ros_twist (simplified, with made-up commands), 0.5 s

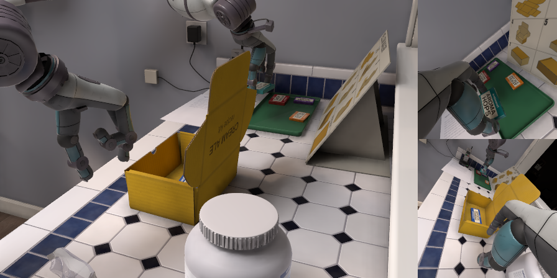R 736 -104 167, 3 8 -100, 33 94 9, 31, tips 21 22 154, 22 93 154, 9 54 93. L 777 550 125, 1 0 -100, -14 -99 0, 48, tips 21 -11 153, 21 -103 155, 9 -56 78. Base. Camera 1149 -580 474, -39 82 -41, 90 43 0

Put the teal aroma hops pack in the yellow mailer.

right_twist: {linear: {x: 0.000, y: 0.000, z: 0.000}, angular: {x: 0.00, y: 0.00, z: 0.00}}
right_gripper: {position: 0.031}
right_thumb: {thumb_x: 0.000, thumb_y: 0.000, thumb_z: 0.000}
right_index: {index_x: 0.000, index_y: 0.000, index_z: 0.000}
right_middle: {middle_x: 0.000, middle_y: 0.000, middle_z: 0.000}
left_twist: {linear: {x: -0.011, y: -0.296, z: 0.010}, angular: {x: 0.01, y: 0.00, z: -0.27}}
left_gripper: {position: 0.033}
left_thumb: {thumb_x: 0.000, thumb_y: 0.000, thumb_z: 0.000}
left_index: {index_x: 0.000, index_y: 0.000, index_z: 0.000}
left_middle: {middle_x: 0.000, middle_y: 0.000, middle_z: 0.000}
cmd_vel: {linear: {x: 0.000, y: 0.000}, angular: {z: 0.000}}
